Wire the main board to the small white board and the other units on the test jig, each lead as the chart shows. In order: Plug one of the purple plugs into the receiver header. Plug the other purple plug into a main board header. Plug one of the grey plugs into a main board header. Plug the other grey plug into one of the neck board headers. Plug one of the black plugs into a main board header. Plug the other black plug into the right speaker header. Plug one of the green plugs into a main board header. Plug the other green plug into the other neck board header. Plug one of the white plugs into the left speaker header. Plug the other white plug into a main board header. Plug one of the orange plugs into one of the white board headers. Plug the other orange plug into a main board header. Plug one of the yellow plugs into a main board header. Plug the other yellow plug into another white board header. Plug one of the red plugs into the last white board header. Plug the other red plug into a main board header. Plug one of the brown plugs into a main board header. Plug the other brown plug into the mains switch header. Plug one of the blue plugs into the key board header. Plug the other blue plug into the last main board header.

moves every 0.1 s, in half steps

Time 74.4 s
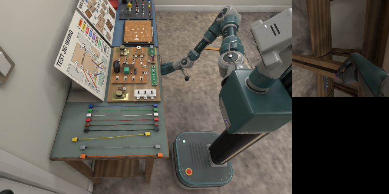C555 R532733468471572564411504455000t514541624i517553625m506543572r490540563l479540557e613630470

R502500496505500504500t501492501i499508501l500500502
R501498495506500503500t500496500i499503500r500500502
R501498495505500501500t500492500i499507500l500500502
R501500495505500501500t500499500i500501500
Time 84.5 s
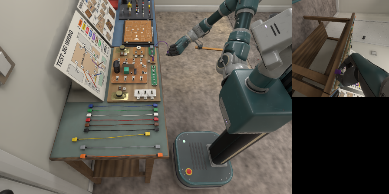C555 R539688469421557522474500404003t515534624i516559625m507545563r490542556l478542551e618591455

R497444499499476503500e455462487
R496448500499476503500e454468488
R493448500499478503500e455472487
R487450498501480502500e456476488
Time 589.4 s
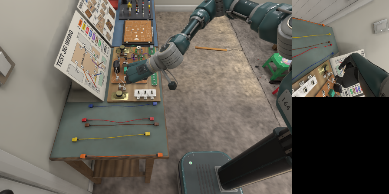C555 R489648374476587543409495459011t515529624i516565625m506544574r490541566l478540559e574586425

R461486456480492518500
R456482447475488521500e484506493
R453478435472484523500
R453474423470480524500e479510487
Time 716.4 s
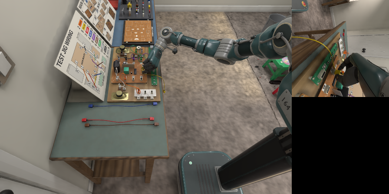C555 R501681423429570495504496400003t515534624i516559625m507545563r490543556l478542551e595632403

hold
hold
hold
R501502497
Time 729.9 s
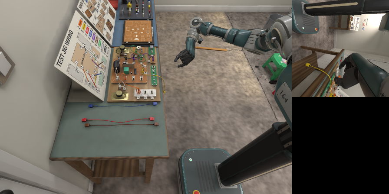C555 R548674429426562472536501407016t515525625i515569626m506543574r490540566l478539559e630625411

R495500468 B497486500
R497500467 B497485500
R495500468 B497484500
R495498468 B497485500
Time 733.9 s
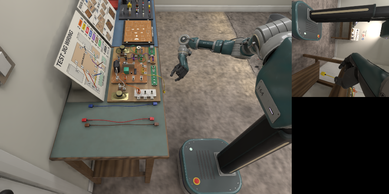C555 R547704429437564455555496417017t515525625i515569626m506543574r490540566l478539559e628649429

R491540492497480495500e444498519
R487538489498484497500e448494518
R482534489501488497500
R479534487
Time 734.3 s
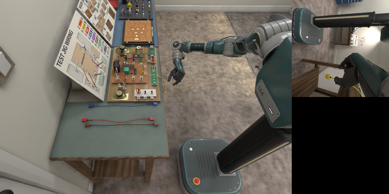C555 R544712426444564448564493423017t515525625i515569626m506543574r490540566l478539559e617648432

R478532485502498499500
R479526484
R483520487500500500500
R487516489
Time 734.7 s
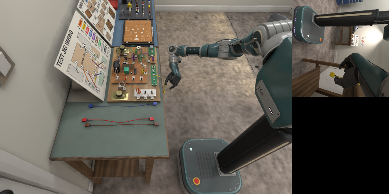C555 R540718424444564447564493424017t515525625i515569626m506543574r490540566l478539559e611651430

R491510492
R497504495
R501500497
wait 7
R502498499
hold
hold
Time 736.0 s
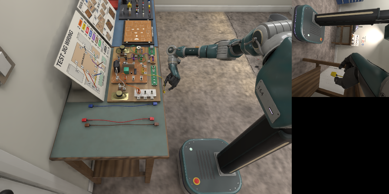C555 R539719423444564448564493424017t515525625i515569626m506543574r490540566l478539559e609652429

R501500497502500499500
R497502495503500498500
R493504492503500498500
R492504491503500498500
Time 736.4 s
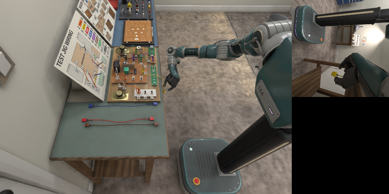C555 R538720423445566449564494424017t515525625i515569626m506543574r490540566l478539559e609652429

R493506492503500498500t500501500
R495504491503498498500
R495504491502498496500i500499500
R495504491503500498500
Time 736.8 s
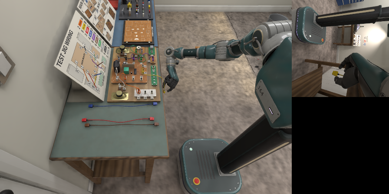C555 R536721421447568450565494424016t515525625i515568626m506543574r490540566l478539559e607653428

R496504493
R496506493t500501500
R495506491
R498506492
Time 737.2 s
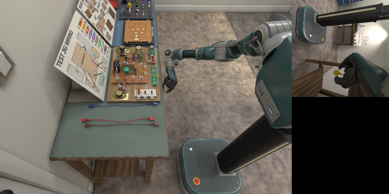C555 R535723420447569450565495424015t515526625i515568626m506543574r490540566l478539559e606653428

R500504496
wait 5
R501498497
hold
hold
hold
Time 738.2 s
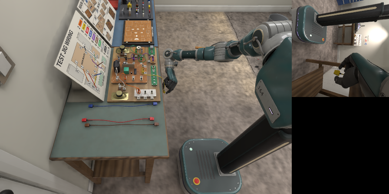C555 R535723419447569450565495424014t515526625i515568626m506543574r490540566l478539559e606653427

hold
R499500498
R499502498
R499502498
hold
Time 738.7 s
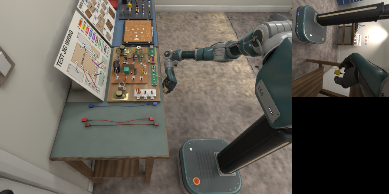C555 R534724419447569450565495424014t515526625i515568626m506543574r490540566l478539559e605654427

R501498497
hold
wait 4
Rt500506500i500493500
hold
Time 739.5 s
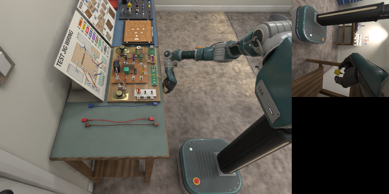C555 R534724419447569450565495424010t515529625i515564626m506543574r490540566l478539559e605654427

Rt500505500i500492500
Rt500505500i501492500
Rt500503500
Rt500505498i501494497
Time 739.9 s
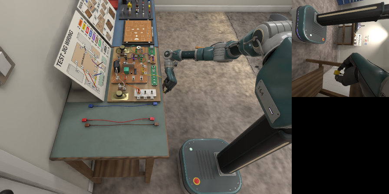C555 R534724419447569450565495424005t515531625i516559627m506543574r490540566l478539559e605654427

Rt500510497i501491496m500500497r500501498l501500498
Rt501512496i501490496r500500497
Rm500500497r500500497l501500497
Rm500500497r500500497
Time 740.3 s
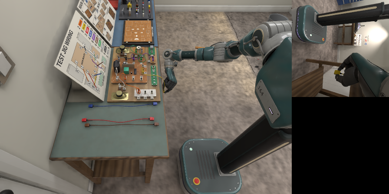C555 R534724419447569450565495424003t515533624i516559626m506544571r490540563l479539556e605654427

Ri502489496m500500497r500500497l500500498
Rm500500497r500500497l500500498
hold
Rt502514495i502486495m500500497r500501497l500501498
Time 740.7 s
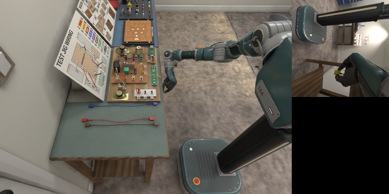C555 R534724419447569450565495424004t515533624i516558626m506544568r490540560l479540554e605654427

Rt502515495m500500497l500501498
Ri502485495m500500497r500501498l500501498
Rm500500497r500501498l500501498
hold
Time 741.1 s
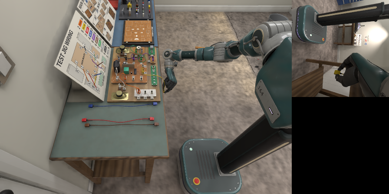C555 R534724419447569450565495424003t515533624i516558626m506544564r490541557l478541552e605654427

hold
Rm500501499r499502499
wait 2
Rt501508498i501492498
Rt500499500i500499500m500499500r501499500
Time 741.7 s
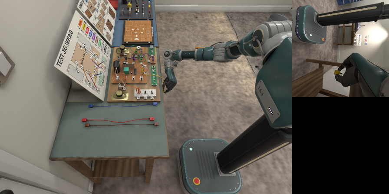C555 R534724419447569450565495424004t515533624i516559626m506545563r490543556l478541551e605654427

Ri500501500
Rt500498500i500501500r500499500
Rt500499500i500502500
Rt500498500i499503500
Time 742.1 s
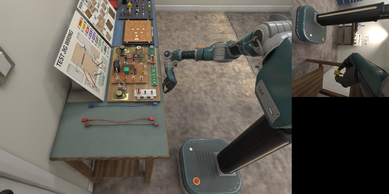C555 R534724419447569450565495424007t515530624i516561626m506544563r490542556l478541551e605654427

Rt500497500
Rt500498500i499504499m500500502r500499502l500499502
Rt501500500i500503499m500499507r500499506l500499503
Rt500501500m500499506l501497504
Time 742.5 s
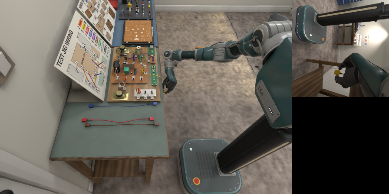C555 R534724419447569450565495424011t515528624i515565625m507543567r490541560l478540553e605654427

Rl501499505
Ri500499500m500500502r500500502
Rm500500502r500500502l500500503
Rm500500502r500500502
Rm500500502r500500502l500500502
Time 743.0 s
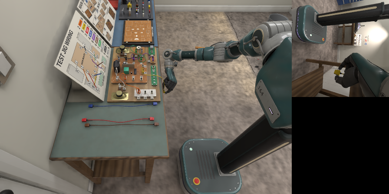C555 R534724419447569450565495424010t515529624i515565625m507543571r490541564l479539559e605654427

Rm500500502r500500502
R498500497m500500502
R497500495m500500502
R497500495m500501502
R498500497
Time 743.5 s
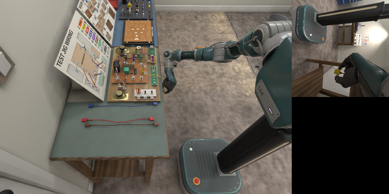C555 R533724419447569450565495424010t515529624i515565625m507543573r490541565l479539560e604654427

hold
R501498497
hold
hold
hold
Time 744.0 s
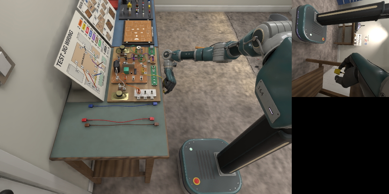C555 R533724418447569450565495424010t515529624i515565625m507543574r490541565l479539560e604654427

hold
hold
Rt500505500i500495500
hold
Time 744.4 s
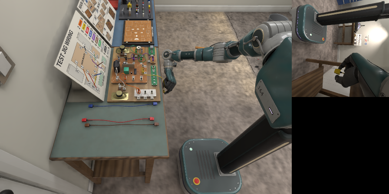C555 R533724418447569450565495424007t515531624i515562626m507543574r490541565l479539560e604654427

Rt500505500i500495500
Rt500500499i500498500
Rt500504499i501495499l500500499
Rt501508498i502491497m500500497r500500497l500500497
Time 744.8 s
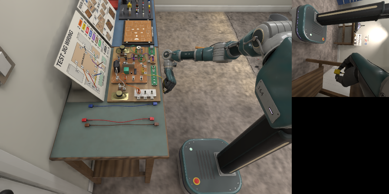C555 R533724418447569450565495424004t515532624i516560626m507543574r490541565l479539559e604654427

Rt501510497i502490496l501500497
Rt501511497i501490497m500500497r500500497
Rm500500497r500500497l501501498
Rm500500497l501500498
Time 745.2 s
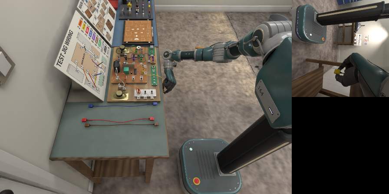C555 R533724418447569450565495424003t515533624i516560626m507544570r490541561l479540556e604654427

Rm500500497r500500497l500500498
Rt501513496i502487495m500500497r500500497l500500498
Rt501514496i502486495m500500497l500500498
Rm500500497r500501498l500501498
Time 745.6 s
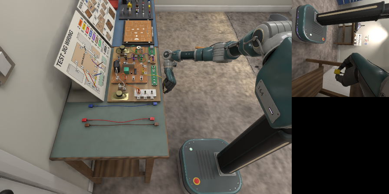C555 R533724418447569450565495424003t515533624i516559625m507544566r490541558l479540553e604654427

Rt502515495m500500497r500501498
hold
Rm500501498r499501499l500501499
hold
hold
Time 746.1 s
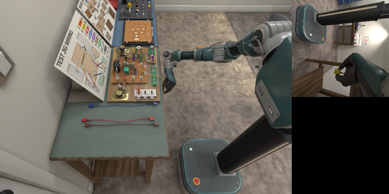C555 R533724418447569450565495424003t515534624i516559625m507545563r490542557l478541551e604654427

R506492499r500501499
R510486501
R514480501500502500500
R516472500
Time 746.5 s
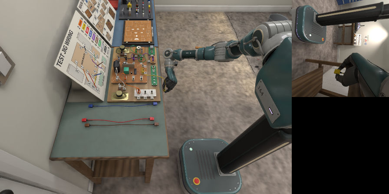C555 R534722419447569451564495423003t515534624i516559625m507545563r490543556l478541551e607653428

R520464498499504503500
R520458498500508504500e546494504
R517454497500510504500
R514454496499512505500
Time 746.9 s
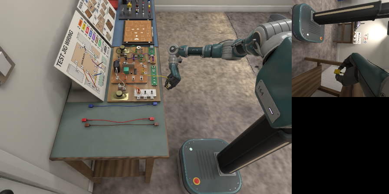C555 R538713419443568454560497420003t515534624i516559625m507545563r490543556l478541551e617651429

R511454496499512505500
R509454495499512505500
R508452493499512505500
R508452491499512505500
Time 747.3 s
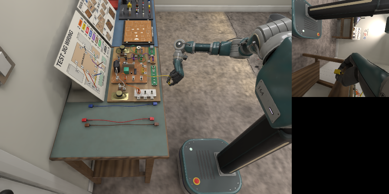C555 R540703418436565459552498415003t515534624i516559625m507545563r490543556l478541551e627649429

R506452490500514504500
R501452490500514504500
R500452488499514503500e530500487
R498452485499516503500
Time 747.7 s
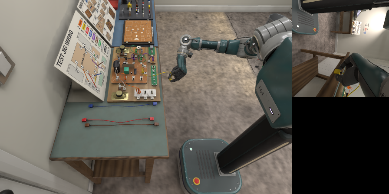C555 R540692417430563466543500410003t515534624i516559625m507545563r490543556l478541551e635647427

R496454481501516502500
R498456480500516500500
R496456481498516501500
R493454481498516501500
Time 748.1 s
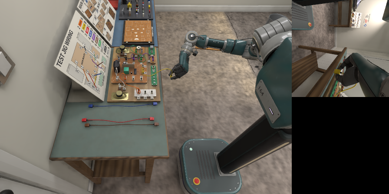C555 R539682413426563475532500405003t515534624i516559625m507545563r490543556l478541551e641647424

R490458478500514500500
R486464476500514500500
R481470472501514502500
R478476469501514502500
